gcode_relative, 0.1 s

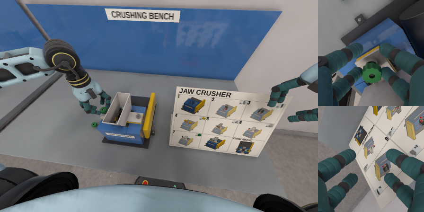R 332 -332 314, 0 -1 -100, 87 49 0, 36, tips 19 -26 131, 19 26 131, -19 26 131, -19 -26 131. L 376 281 188, 0 0 -100, 80 -60 0, 19, tips 19 18 131, 19 -18 131, -19 -19 132, -19 21 132. Camera 127 6 550, 60 5 -80, 9 -100 0

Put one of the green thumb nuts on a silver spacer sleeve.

T1 G91 G1 X0.0 Y0.1 Z0.0 A0.0 B0.0 C0.0 S36.8
T2 G91 G1 X0.0 Y0.1 Z0.0 A0.0 B0.0 C0.0 S19.2
T2 M100 (ring) 0.0 -1.8 -0.7
